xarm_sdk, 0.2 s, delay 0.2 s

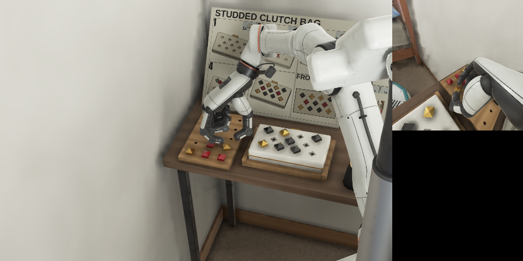R 614 120 24, -34 4 -94, 20 98 -3, 12, tips 24 43 154, 25 90 157, 9 61 105, -14 58 93, -30 56 84. Camera -431 504 1026, 73 -21 -65, -34 -94 -9
arm.set_servo_cartesian([613.6, 120.3, 24.3, -177.9, -19.8, 167.8])
arm.set_gripper_position(74)
arm.move_thumb(24.4, 42.7, 154.3)
arm.move_index(24.8, 90.5, 156.7)
arm.move_middle(9.3, 61.5, 105.3)
arm.move_ring(-14.3, 57.5, 93.1)
arm.move_little(-30.3, 55.7, 84.4)

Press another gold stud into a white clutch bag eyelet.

arm.set_servo_cartesian([613.7, 120.1, 29.1, -177.9, -19.8, 167.8])
arm.move_thumb(24.5, 42.6, 154.2)
arm.move_index(24.8, 90.1, 156.5)
arm.move_middle(9.2, 61.6, 105.6)
arm.move_ring(-14.3, 57.3, 93.6)
arm.move_little(-30.0, 55.8, 84.6)
